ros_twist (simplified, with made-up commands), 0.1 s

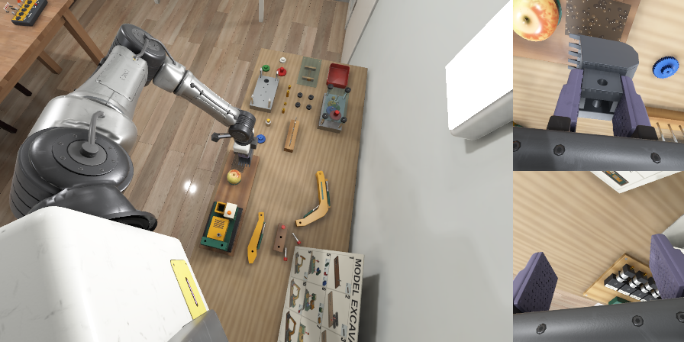R 59 -239 210, -2 -1 -100, 2 -100 1, 94. L 343 416 136, 0 0 -100, 68 74 0, 32. Base. Head 61 69. Camera 187 49 937, 18 31 -93, 87 -49 0

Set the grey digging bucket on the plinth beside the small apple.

right_twist: {linear: {x: 0.000, y: 0.000, z: 0.000}, angular: {x: 0.00, y: 0.00, z: 0.00}}
right_gripper: {position: 0.094}
left_twist: {linear: {x: -0.063, y: 0.034, z: -0.068}, angular: {x: 0.00, y: 0.00, z: 0.00}}
left_gripper: {position: 0.020}
cmd_vel: {linear: {x: 0.000, y: 0.000}, angular: {z: 0.00}}
head: {pan: 0.00, tilt: 0.00}
